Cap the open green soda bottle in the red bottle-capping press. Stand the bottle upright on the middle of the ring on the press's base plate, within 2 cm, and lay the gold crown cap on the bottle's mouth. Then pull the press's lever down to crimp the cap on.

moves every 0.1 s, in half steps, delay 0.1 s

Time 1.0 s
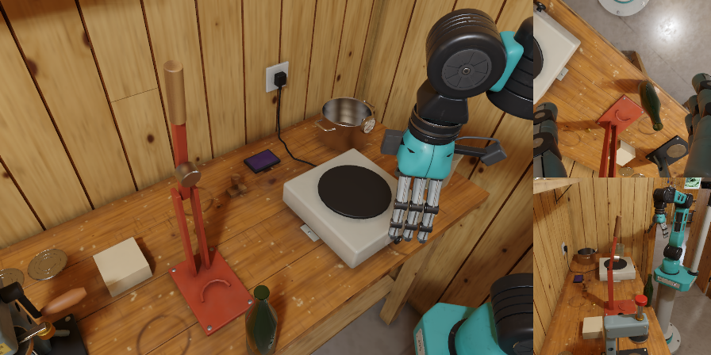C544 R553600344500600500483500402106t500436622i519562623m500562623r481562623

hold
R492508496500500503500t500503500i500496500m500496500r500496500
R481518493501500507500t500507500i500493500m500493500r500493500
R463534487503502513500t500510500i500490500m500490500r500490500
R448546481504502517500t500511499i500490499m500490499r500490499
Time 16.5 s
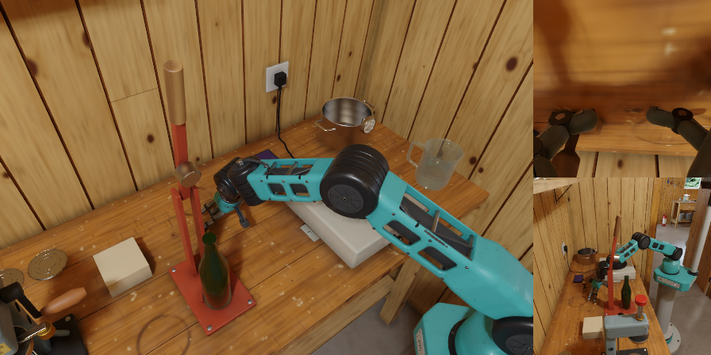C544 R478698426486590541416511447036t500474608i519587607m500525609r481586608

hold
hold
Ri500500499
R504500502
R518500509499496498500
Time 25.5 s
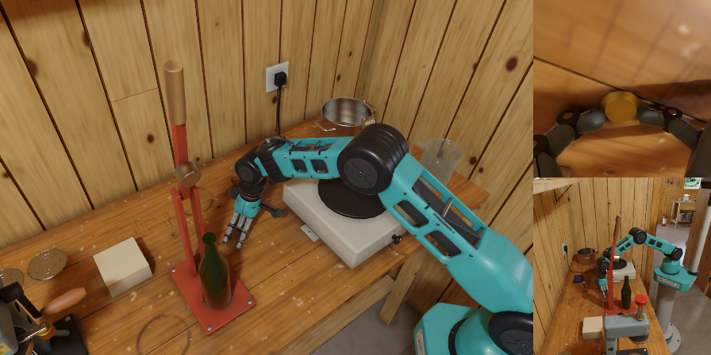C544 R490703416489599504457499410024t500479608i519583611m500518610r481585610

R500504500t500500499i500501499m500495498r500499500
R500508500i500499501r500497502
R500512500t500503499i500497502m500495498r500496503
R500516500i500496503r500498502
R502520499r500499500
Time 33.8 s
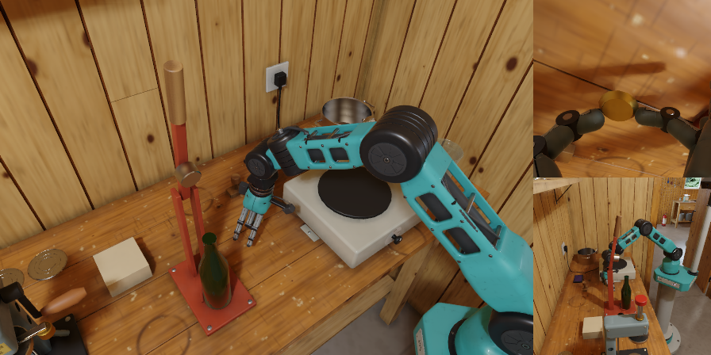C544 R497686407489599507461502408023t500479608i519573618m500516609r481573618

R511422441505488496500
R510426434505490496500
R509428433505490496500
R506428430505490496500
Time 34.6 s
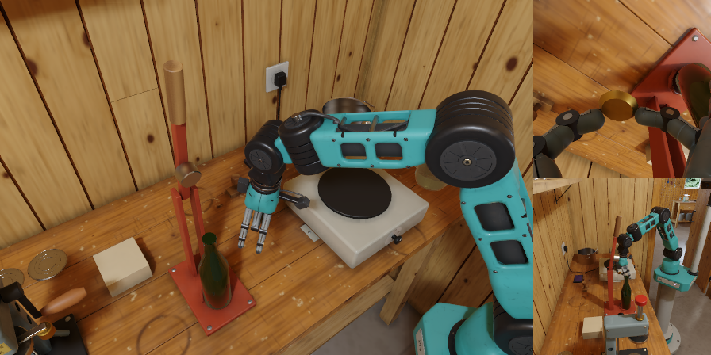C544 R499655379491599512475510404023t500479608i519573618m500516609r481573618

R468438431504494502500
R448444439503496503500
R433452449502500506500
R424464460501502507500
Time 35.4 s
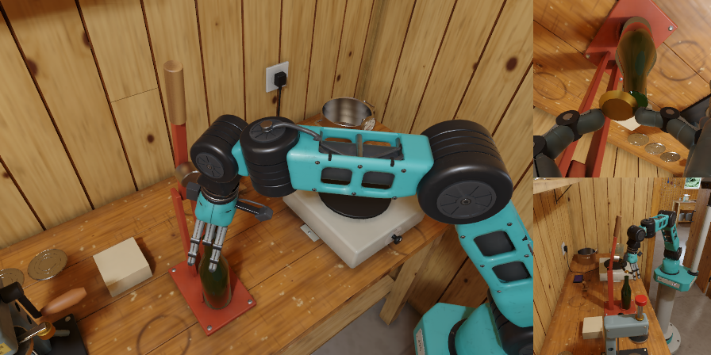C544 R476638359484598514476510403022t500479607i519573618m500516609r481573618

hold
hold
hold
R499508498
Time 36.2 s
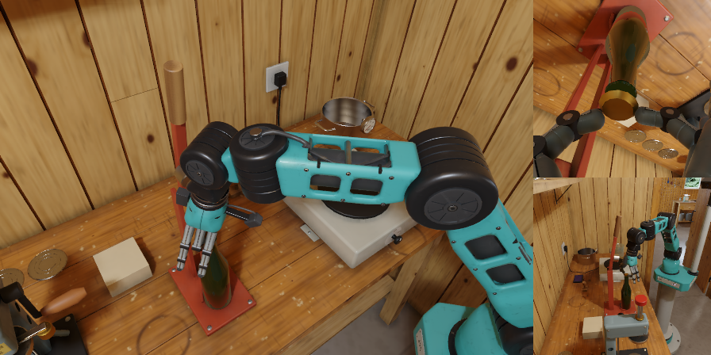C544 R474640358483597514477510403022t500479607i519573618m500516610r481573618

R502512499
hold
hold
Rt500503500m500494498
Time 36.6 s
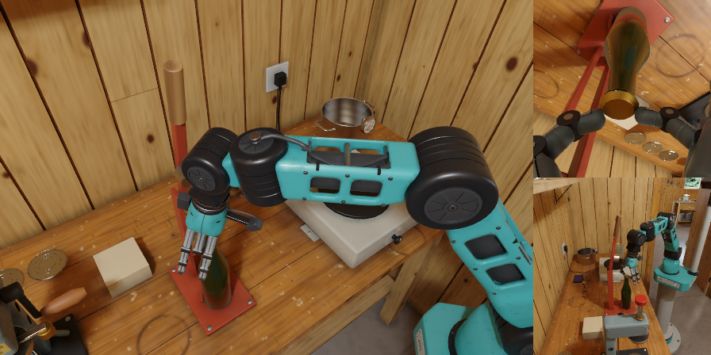C544 R474642358483597515476510403022t500479607i519573618m500516610r481573618

hold
Rm500495498r500499500
Rt500498505i500498501m500499502r500498501
Rt500486513i500495503m500516513r500495503
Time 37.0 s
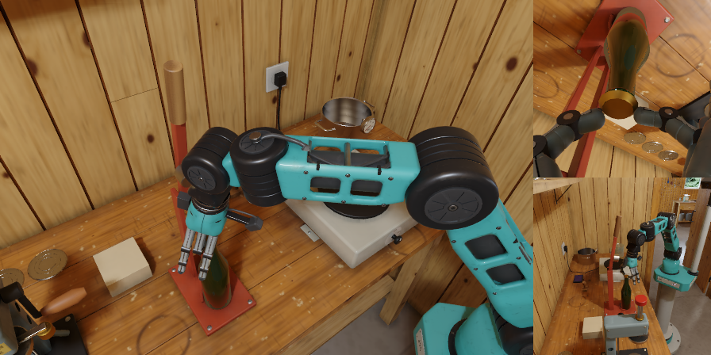C544 R474642358483597514477510403021t500479608i519573618m500515609r481572618

Rt500467515i500492504m500536516r500493504
Rt500462510i500491504m500543510r500492504
hold
Rt500482499r500496502
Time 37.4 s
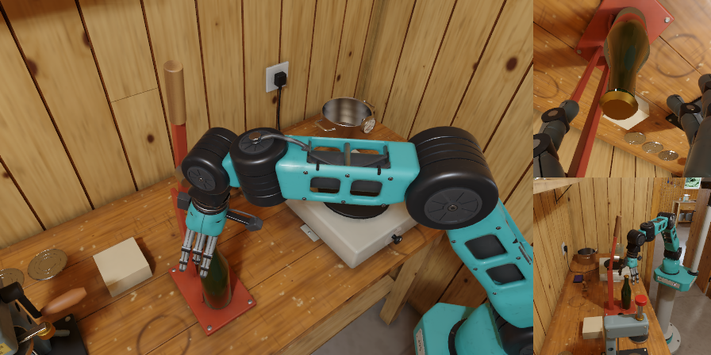C544 R474642358483597515477510403095t500445624i519564622m500555625r481565622

Rt500491498m500507499r500498501
Rm500504499
R500498500t500500499i500497500m500499499r500498500
R505484493t500504499i500494500m500494500r500494500
R510468487501502502500t500508499i500491500m500491500r500492500
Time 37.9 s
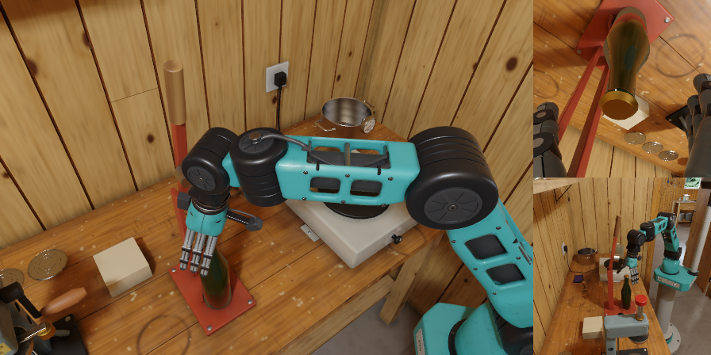C544 R474642358483598514477510403106t500438622i519561623m500560623r481562623

R513452481502504506500t500510500i500490500m500490500r500490500
R513442481505506512500t500511500i500489500m500489500r500490500
R515422487508508519500t500509500i500489500m500489500r500489500
R515406493512510524500t500507500i500489500m500489500r500489500
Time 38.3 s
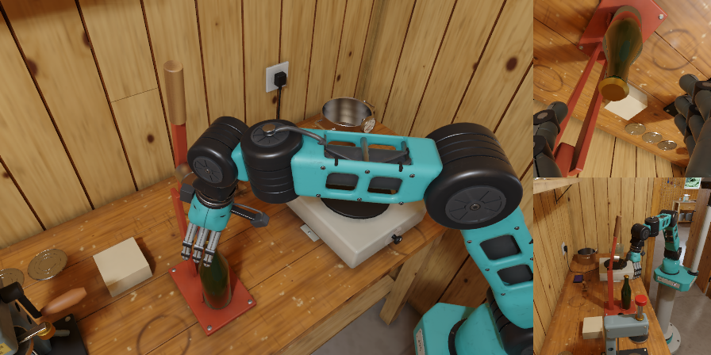C544 R477633355479596517474511404088t500447622i519551623m500549623r481551624

R514398501512512527500t500506500i500489500m500489500r500489500
R510398505510512528500t500506500i500489500m500491500r500489500
R509396511510510531500t500507499i500495500m500496500r500496500
R508398509510510531500t500508499i500496500m500497500r500496500
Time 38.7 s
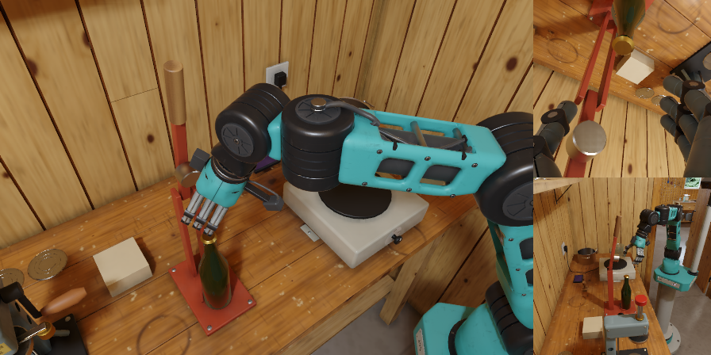C544 R479612355463589526464512408068t500454622i519538623m500537623r481539624

R508398512512510529500t500509500r500497500
R504400515512510529500t500506500i500494499m500494499r500494499
R501402517510510531500t500499500i500499500m500499500r500499500
R495406522511512532500t500500499r500499500
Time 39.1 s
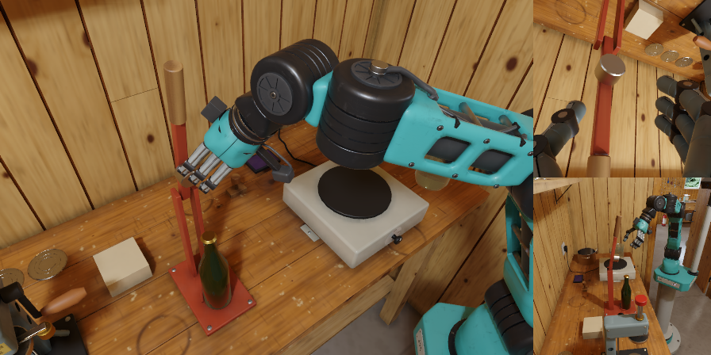C544 R480590357447577536455510411057t500462622i519534623m500534623r481534623

R484422524512512529500t500502499i500500501m500500501r500499500
R475440526512512527500t500515498i500493499m500493499r500493499
R465462527510510518500t500501500i500501500m500501500r500501500
R462480527506506510500t500500501i500502500m500502500r500502500
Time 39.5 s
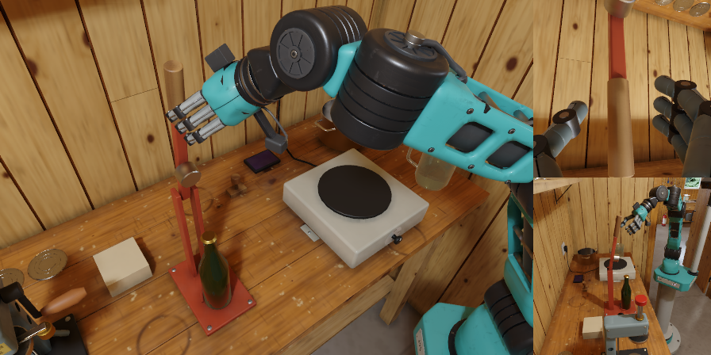C544 R478573363436561546446506416053t500465621i519532623m500532623r481532623

R461492525t500496501m500504500
R470492523
R480498514501502502500
R494498505
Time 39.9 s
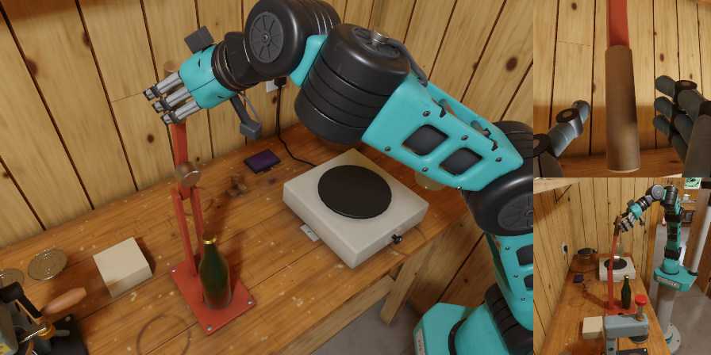C544 R470570368434557549443506418054t500465622i519533623m500533623r481533623

hold
hold
Rt500502500i500498500m500498500r500498500
Rt500505500i500495500m500495500r500495500
Rt500509500i500491500m500491500r500491500
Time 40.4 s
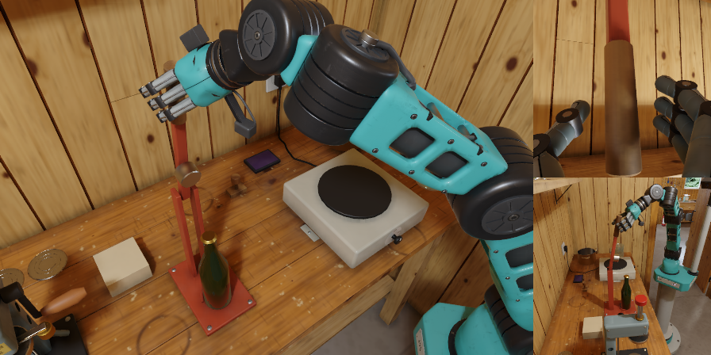C544 R469570368434557550443506418051t500466622i519532623m500532623r481532623

Rt500511500i500489500m500489500r500489500
Rt500512500i500488500m500488500r500488500
Rt500512500i500488500m500488500r500488500
Rt500505499i500498500m500498500r500498500
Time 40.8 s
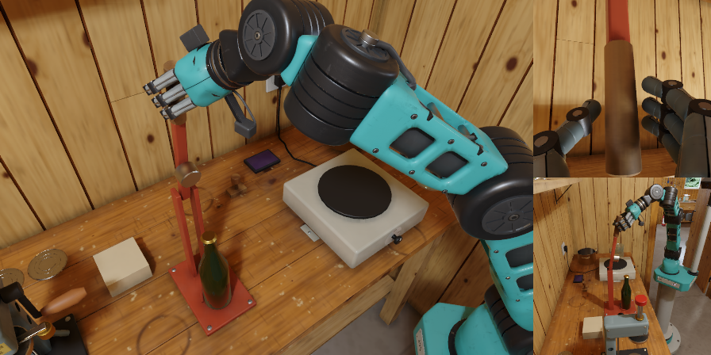C544 R469570368434557550443506418031t500476622i519521623m500521623r481521623

Rt500516495i500492498m500492498r500492498
Rt500502500i500498500m500498500r500498500
Rt500503500i500498500m500498500r500498500
Rt500513495i500492498m500493498r500495499
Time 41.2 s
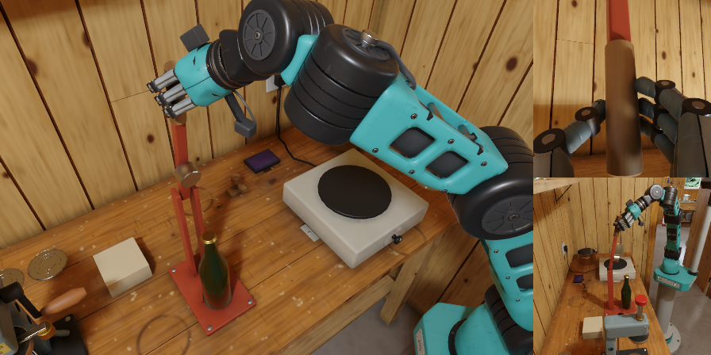C544 R469570369434557550443506418021t500482622i519517623m500517623r481515623

Rt500524488i500487495m500487495r500489496
R500500497t500525487i500486495m500487495
R510504484502502499500t500523489i500485495m500487496r500491497
R522510463506504498500t500520490m500489496r500497499
R537518445509510498500t500513494i500482494m500493498
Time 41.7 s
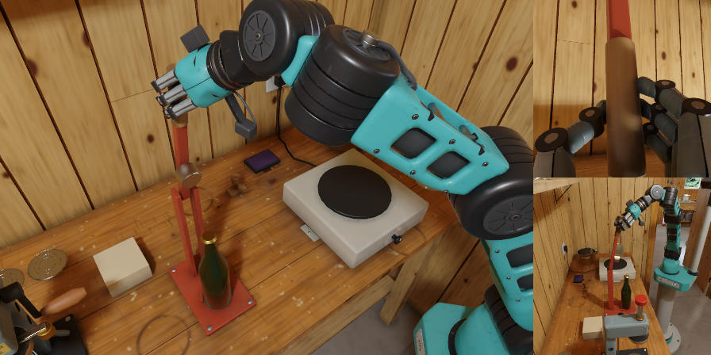C544 R470570367435557550442506419007t500490619i519517623m500511621r481505619

R547526432509512498500t500506498i500486496m500498500r500501501
R550534429509514498500t500502500i500489497m500502501r500503502
R550542429509514498500t500499501i500491497m500505502r500505502
R548550430507514499500t500496502i500491498m500503501r500505502
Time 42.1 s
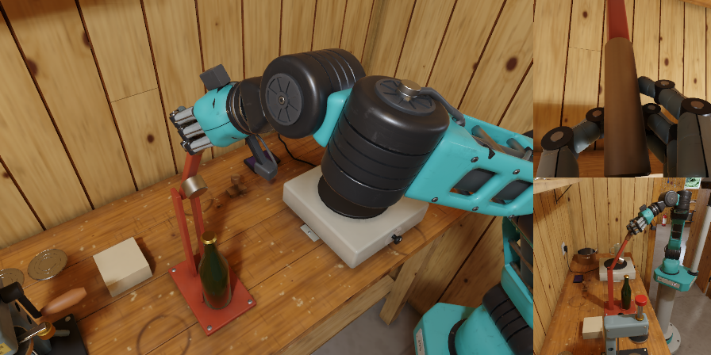C544 R480577353441554560435512425000t500493618i519517624m500508621r481505620

R547556434506514500500t500495502i500493498m500503501r500505502
R543564440504514502500t500495502
R539568444500514503500i500495498m500502501r500503501
R536574449497512505500t500497501i500496499m500502501
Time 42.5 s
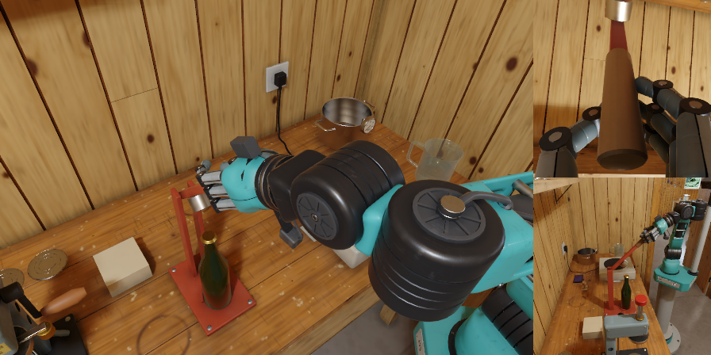C544 R489589339446550568428514432008t500488621i519516623m500511622r481511622

R532580452497512505500r500502501
R530584459496510508500
R526588462496510508500m500501500
R522590471499510508500i500498500
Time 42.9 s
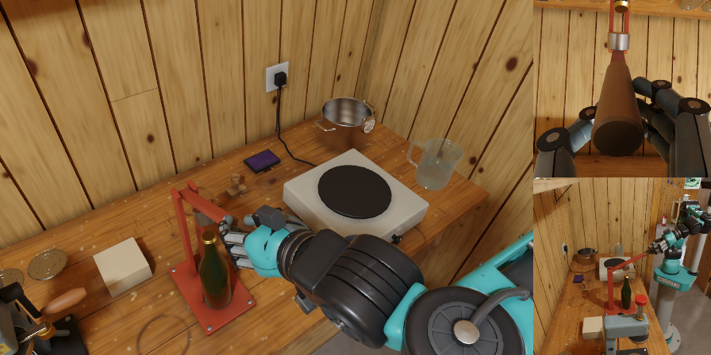C544 R495603331449549571423509437012t500486621i519515623m500512623r481512623

R518594475503508510500
R513582481505504512500
R510570487505502509500
R506550492504502507500i500498499
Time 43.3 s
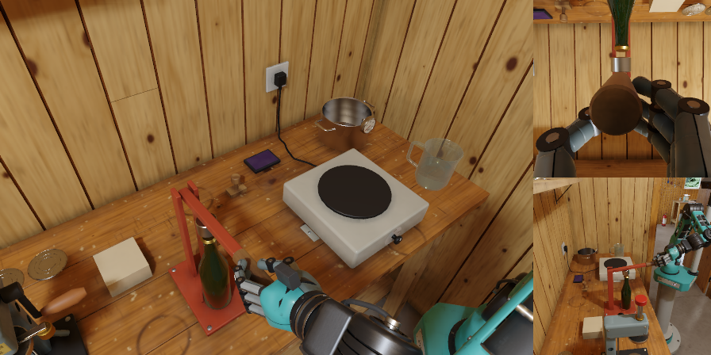C544 R499623325448542575419504442014t500485622i519515624m500513623r481513623

R503534497
R502526499503500503500
R502524499503500503500
R499524498t500504499m500498500
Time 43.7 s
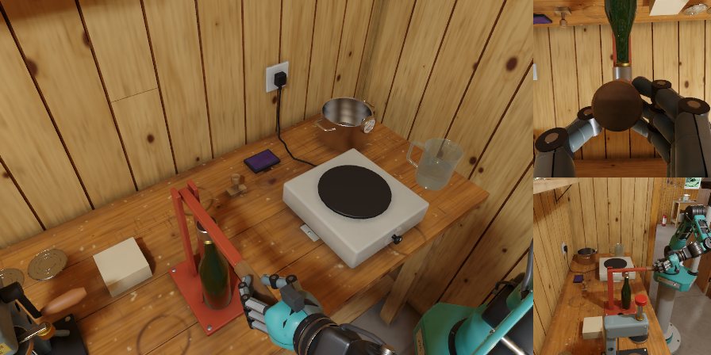C544 R500629325448539576418502442016t500483622i519515623m500514623r481513623

R499522498501500502500t500507498i500498499r500499499
R499516498t500511497i500497499m500493498r500497499
Ri500496499r500494498
Rt500505498i500498499r500495498
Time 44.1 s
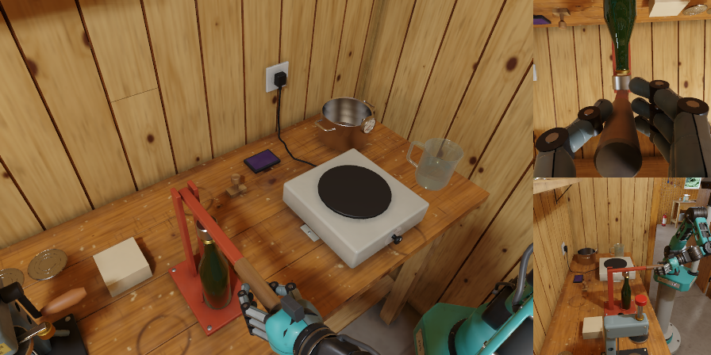C544 R500633324447537576418502442012t500486621i519512622m500513623r481515624

Rt500496501i500502501m500502501r500502500
hold
Rr500503501
R500502500
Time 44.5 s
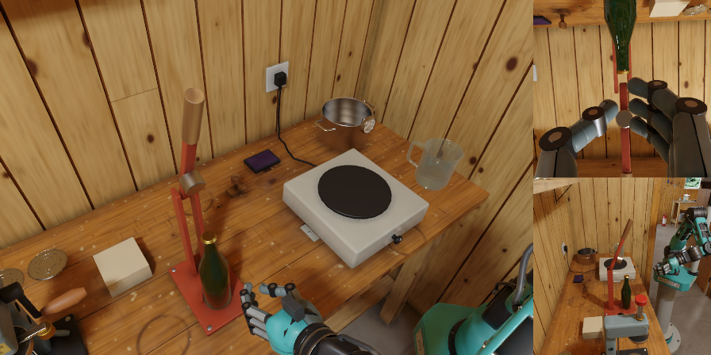C544 R500633324447537576418502442010t500488621i519512623m500512623r481512622

R500508500501500502500i500501500
R500514500
R500512500501500502500
hold
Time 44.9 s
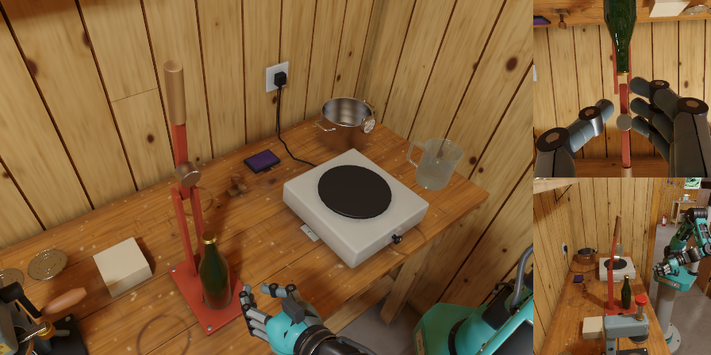C544 R500635325447536577418502442013t500485621i519513623m500513623r481513623

hold
hold
R500506500500500503500
R498514501
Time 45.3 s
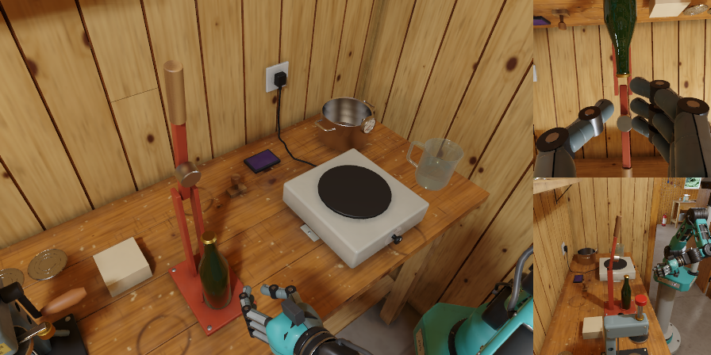C544 R500636325446535577418501442013t500485621i519514623m500513623r481513623

R498512501501500502500
hold
hold
hold
R495484512499492498500t500496500i500504500m500504500r500504500
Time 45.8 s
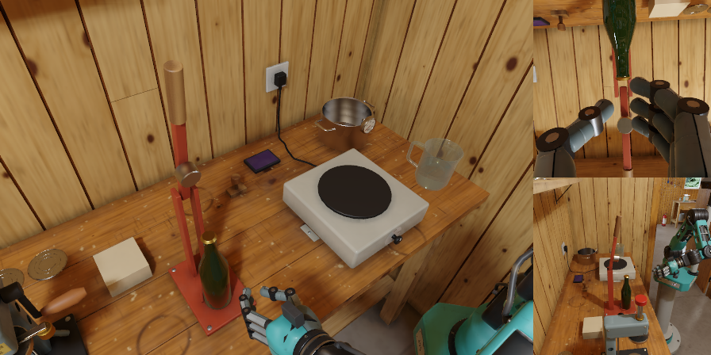C544 R500637325446534577418501442013t500485621i519514623m500513623r481513623

R488464526496484495500t500492500i500507500m500508500r500508500
R481444542494476492500t500489500i500510500m500511500r500511500
R476432552492470491500t500488500i500512500m500512500r500512500
R476422562492464494500t500487500i500512500m500512500r500512500
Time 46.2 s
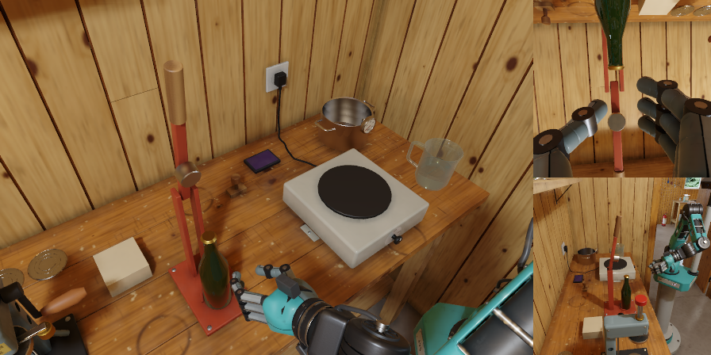C544 R496627333437540566428502430032t500477622i519522623m500523623r481523623

R478418563493462495500t500488500i500511500m500511500r500511500
R479418565495462497500
R479418562497460500500t500495500
R482420562498460501500
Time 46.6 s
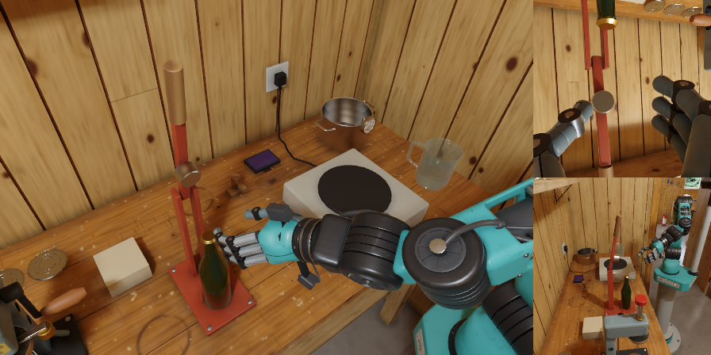C544 R491612344424544548447501415051t500467622i519532623m500532623r481533623

R484422558500460503500
R485424557503462503500
R487426556504460505500
R487432553504460505500
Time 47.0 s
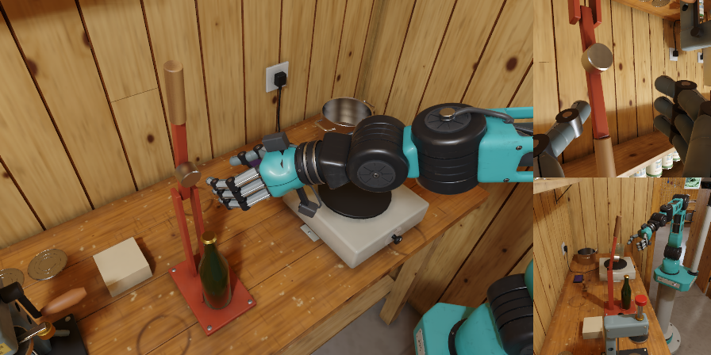C544 R487594358412542523476502403053t500465622i519533623m500534623r481534623

R489436552505462506500
R489442546505462506500
R489446543506462508500
R490450540506462508500
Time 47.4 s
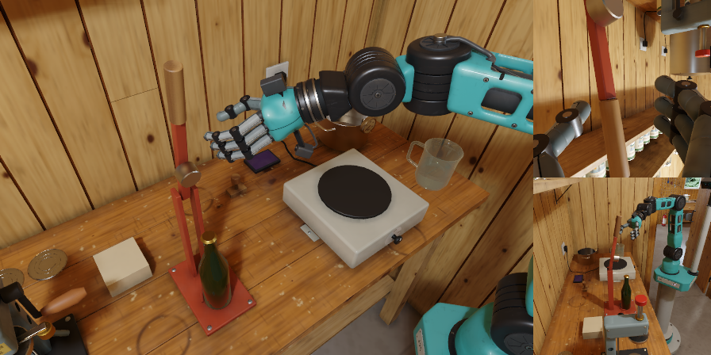C544 R485581368407538500502507400054t500465622i519533623m500534623r481534623

R487454534506462510500
R485462529506462510500
R481468521508462512500
R475476513508464512500
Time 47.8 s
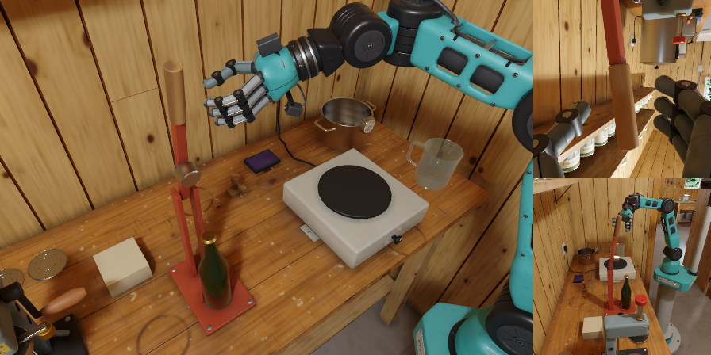C544 R482574374408533480525512404054t500465622i519533623m500534623r481534623

R470484505508466512500
R467494492505474509500
R463498484502484506500
R461498478
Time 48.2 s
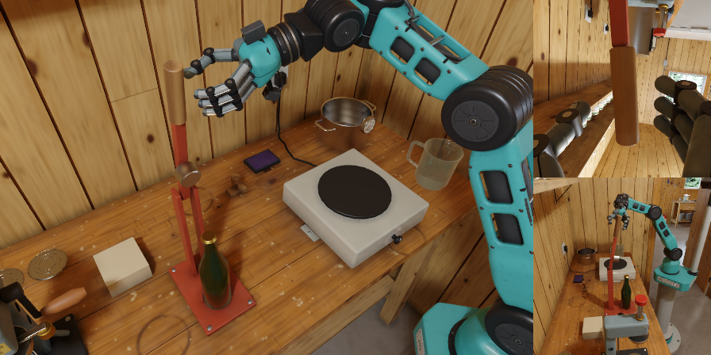C544 R476571373412529463543519412054t500465622i519533623m500534623r481534623

R463500481501498502500
R478498487
hold
hold
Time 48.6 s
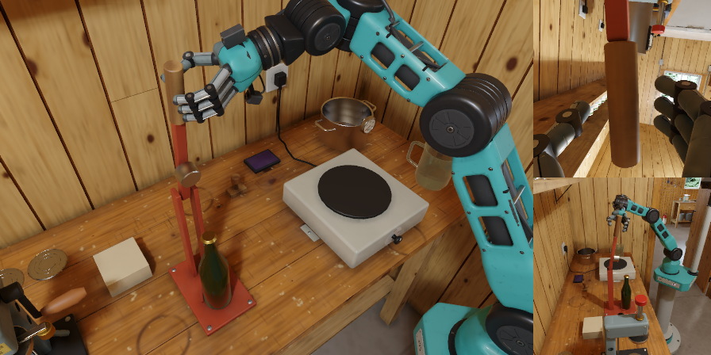C544 R470571370412528461545520413054t500465622i519533623m500534623r481534623

hold
Rt500502500i500498500m500498500r500498500
Rt500505500i500495500m500495500r500495500
Rt500509500i500491500m500491500r500491500
Rt500511500i500489500m500489500r500489500
Rt500512500i500488500m500488500r500488500
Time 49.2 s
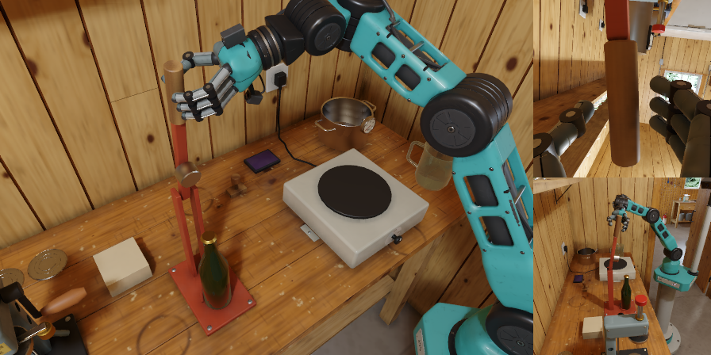C544 R470571370412528461545520413040t500472622i519526623m500526623r481527623

Rt500512500i500488500m500488500r500488500
Rt500504500i500498500m500498500r500498500
Rt500514495i500493498m500493498r500493498
R498500501t500524489i500487495m500487495r500489496
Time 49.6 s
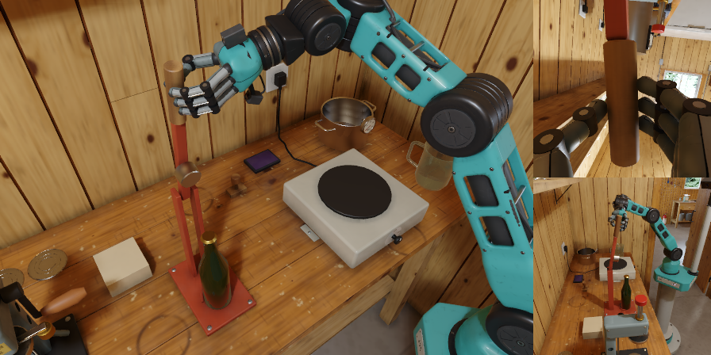C544 R470570370412528461545520413023t500481621i519519623m500519623r481518623

Rt500529483i500483493m500483493r500484494
R502500499i500483493m500482493
R508502488507500499500t500527484i500481493m500480493r500484494
R516504476517500499500
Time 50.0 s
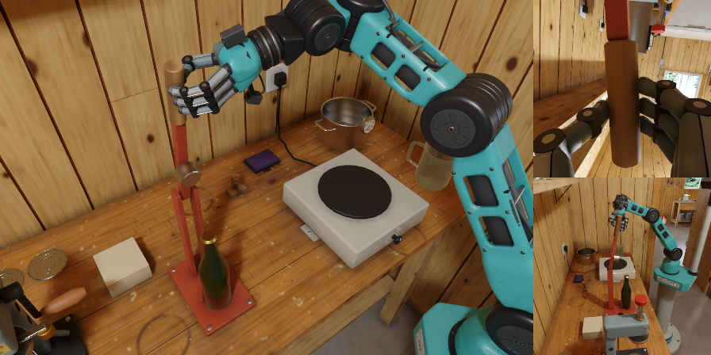C544 R470571369412529462545521413018t500485620i519517622m500518623r481516622

R526508460526500497500r500483494
R534514448533500496500r500484494
R538520442537502497500
R536524441538504499500t500526485i500484494
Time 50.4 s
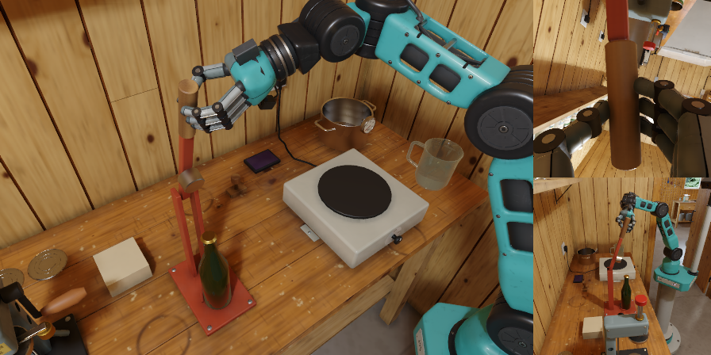C544 R476573361413537468545536418018t500485620i519516622m500518623r481516622

R536528441538506499500
R536534441538506499500t500525487i500485495m500481492r500486495
R535538442537508500500
R533542443537510500500
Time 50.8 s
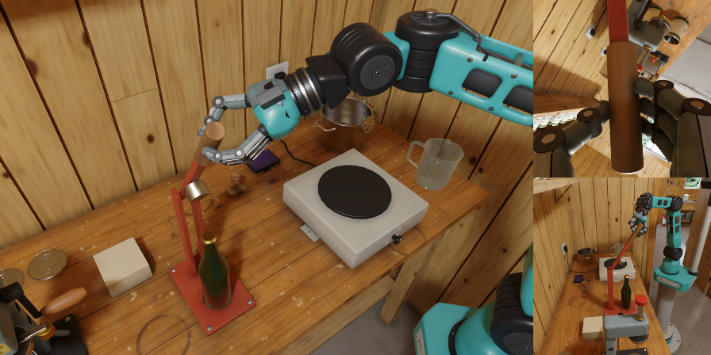C544 R485581349412544486541559430018t500485620i519516623m500518624r481514622

R532548444537510503500t500523488r500488496
R530552446537510503500
R527556451537512503500t500522489i500487495r500490496
R524558454535514504500r500491497
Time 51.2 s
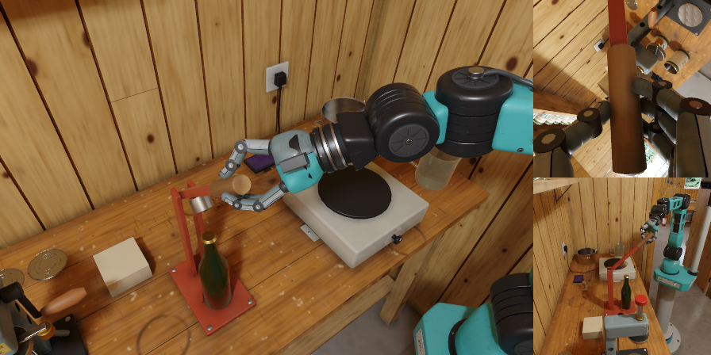C544 R491590340410544502535574442019t500485619i519515623m500519624r481512622

R524564457536514506500t500521490r500493497
R522568461537512503500i500488496
R519570463537512503500
R515572469537512503500t500520491i500490496r500495498
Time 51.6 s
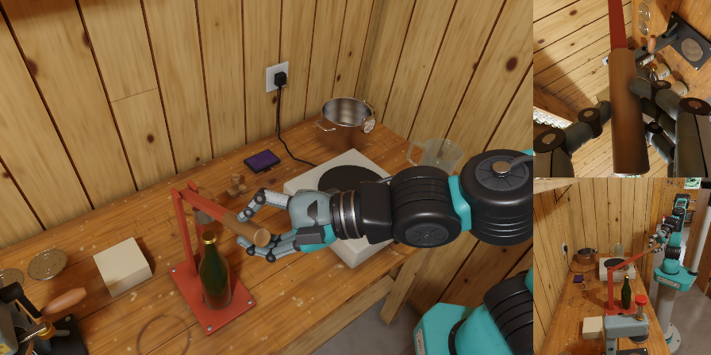C544 R497605331410536524526589462019t500486619i519514622m500520624r481511621

R514574473535512502500
R512576477537512500500t500518492r500497499
R510576481536512499500m500478491
R508572485531514497500t500517493r500498499
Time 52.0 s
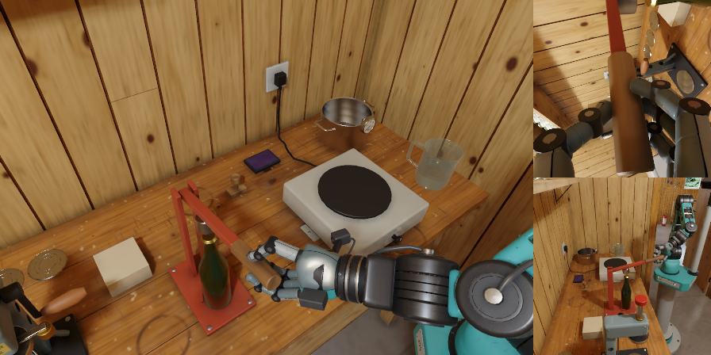C544 R499618327412528538522596481019t500486619i519514623m500520624r481509621

R506558492524512498500t500516493i500491496r500499500
R505542496517508499500i500493497r500501500
R503532497513506500500t500516493i500497499
R502528499510506499500t500515494i500499500m500479491
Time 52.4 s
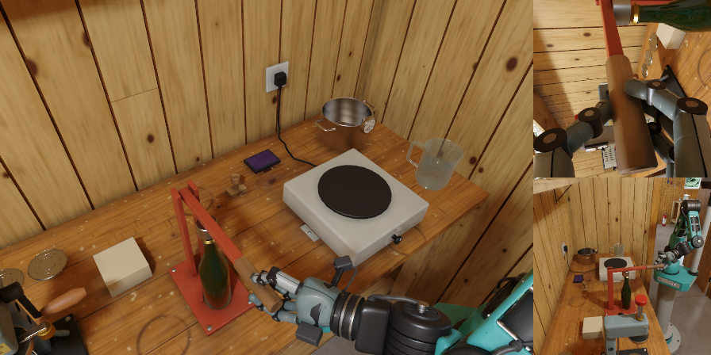C544 R500629325415521549522597496019t500486620i519509620m500520624r481509621

R502526499507506499500i500500501
R502526499506506500500t500514494i500501501
R500528500504506499500t500514495i500497499m500480492r500501501
R500530500504506499500m500486494r500498499
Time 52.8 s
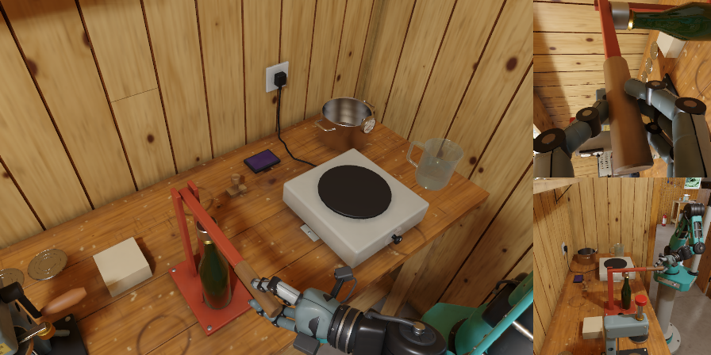C544 R501632325417518553521598501019t500482621i519510621m500516623r481510621

R497526500503504497500t500523490i500496498m500490497r500496499
Rt500527488m500491497r500495498
Rt500530486i500497498
Ri500498499
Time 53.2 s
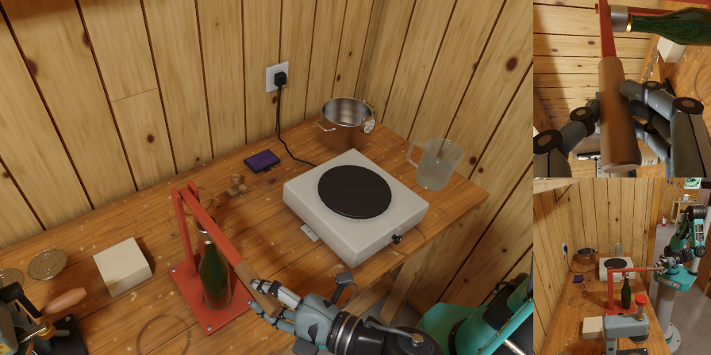C544 R501633324418516555521598503019t500477622i519506619m500511621r481506620

R497518503t500529487
hold
R497516503t500522491m500494498
R497500503492496496500t500508498m500498499
R497480503485492497500t500499500i500501500m500501500r500501500
R497460505480490498500
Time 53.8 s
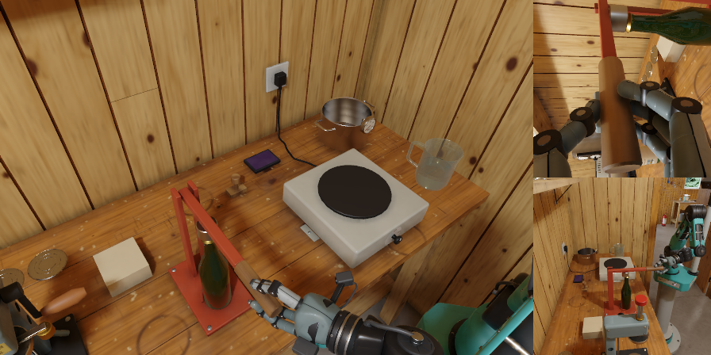C544 R501632325417518553522598501021t500478622i519504618m500514622r481505619

R495446507476488499500t500498500i500502500r500502500
R492434509472486500500t500499500i500502500m500500499
R492426512467486501500t500497500i500504501m500502500r500504501
R490422516464486501500t500494500i500511503m500509501r500511502
